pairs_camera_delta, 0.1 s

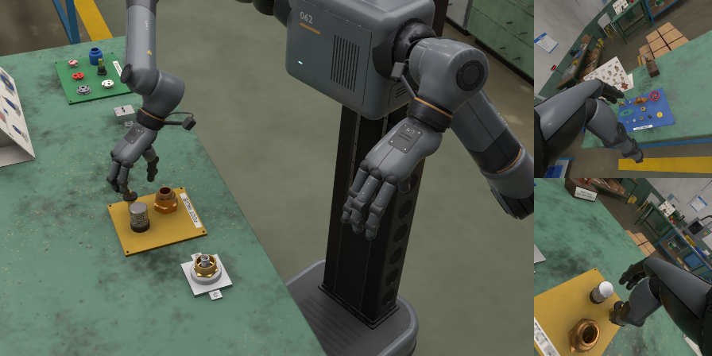R -290 11 1563, -2 78 62, -73 41 -55, 54, tips 17 11 124, 27 82 125, 6 82 125, -13 40 67. L 168 35 1040, -2 78 63, 73 -41 54, 96, tips 17 13 122, 29 -106 123, 6 -107 125, -18 -107 121. Base. Camera 1106, 2 -78 -63

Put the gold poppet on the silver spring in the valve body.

R: position x=-18 y=-6 z=+17 rotation rx=+0.1 ry=+0.1 rz=+0.0 thumb thumb_x=+0 thumb_y=+0 thumb_z=+0 index index_x=+0 index_y=+0 index_z=+0 middle middle_x=+0 middle_y=+0 middle_z=+0 ring ring_x=+0 ring_y=+0 ring_z=-1 | L: position x=+0 y=+0 z=+0 | base forward=+0 left=+0 turn_left=+0.0
